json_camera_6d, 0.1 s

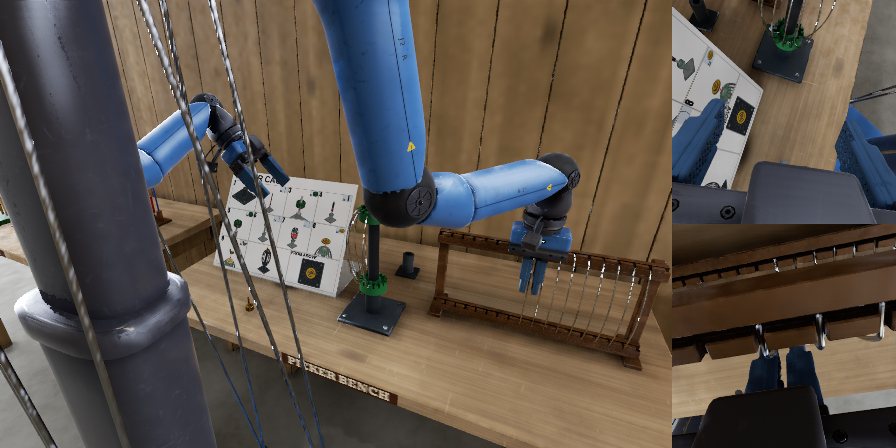R 378 120 721, 2 92 40, 89 16 -43, 10. L -144 -87 848, 66 75 9, -32 38 -87, 94. Base. Camera 1309, -3 -92 -40
{"right": {"position": [0.378, 0.120, 0.721], "rotation": [0.455, -0.367, 0.811, 0.890, 0.162, -0.426], "gripper": 0.010}, "left": {"position": [-0.144, -0.087, 0.848], "rotation": [0.686, -0.540, -0.488, -0.315, 0.384, -0.868], "gripper": 0.094}, "base": [0.000, 0.000, 0.000]}

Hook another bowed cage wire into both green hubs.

{"right": {"position": [0.382, 0.120, 0.728], "rotation": [0.456, -0.369, 0.810, 0.890, 0.161, -0.427], "gripper": 0.010}, "left": {"position": [-0.144, -0.087, 0.848], "rotation": [0.686, -0.540, -0.488, -0.315, 0.384, -0.868], "gripper": 0.094}, "base": [0.000, 0.000, 0.000]}
